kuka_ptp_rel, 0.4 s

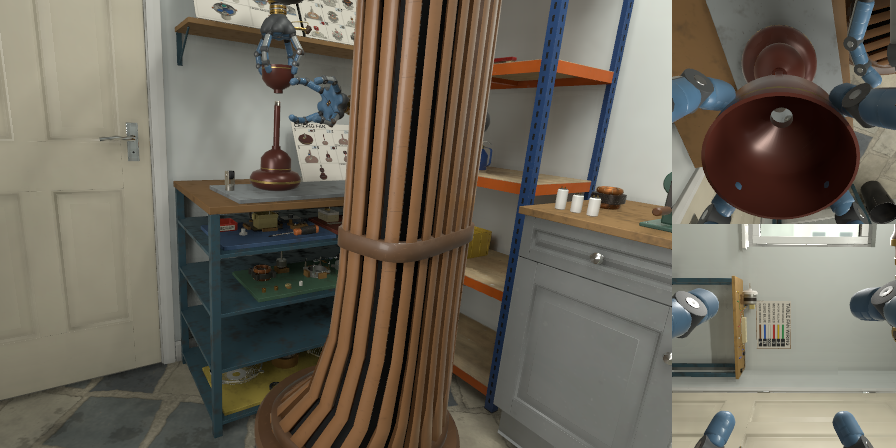R joints 103 57 -114 134 134 -55 -35, 395 -110 1189, 0 100 0, 70 0 71, 140, tips 0 -80 179, 80 0 179, 0 80 179, -80 0 179. L joints 9 106 -86 93 108 -92 104, 584 -149 1294, -3 -2 -100, -94 -33 3, 108, tips 0 61 179, 64 0 179, 0 -67 179, -64 0 179. Torso joints 442. Base. Camera -639 834 1123, 66 -71 -24, -73 -69 6

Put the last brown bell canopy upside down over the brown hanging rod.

R: PTP_REL {A1 0.13, A2 -0.01, A3 -0.03, A4 -0.05, A5 0.08, A6 -0.14, A7 -0.11}
R: GRIP(140.3)
L: PTP_REL {A1 -1.13, A2 -0.33, A3 -1.04, A4 -0.37, A5 -1.20, A6 -0.20, A7 -0.29}
L: GRIP(93.2)
